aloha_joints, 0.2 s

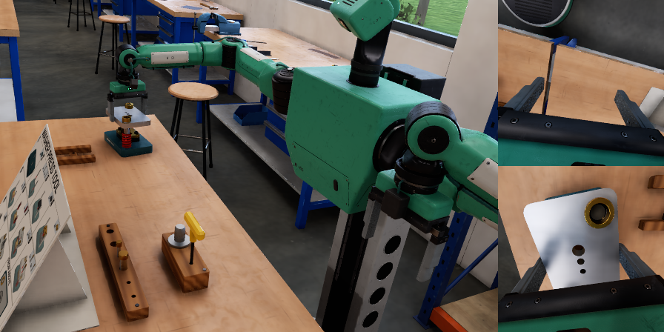R joints 76 97 -79 90 -88 87 -102, 408 -714 993, -1 0 -100, 100 9 0, 104. L joints 123 90 -89 132 -66 114 -133, 332 416 1173, 0 0 -100, 0 100 0, 110. Torso joints 652. Base. Camera 892 802 1592, -50 -75 -43, -85 51 11
[2.139, 1.565, -1.562, 2.298, -1.160, 1.989, -2.320, 1.00, 1.332, 1.692, -1.387, 1.569, -1.540, 1.521, -1.780, 0.95, 0.652, 0.000, 0.000, 0.000]

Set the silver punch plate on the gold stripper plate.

[2.138, 1.566, -1.562, 2.298, -1.161, 1.988, -2.321, 1.00, 1.309, 1.692, -1.407, 1.569, -1.537, 1.474, -1.786, 0.85, 0.652, 0.000, 0.000, 0.000]
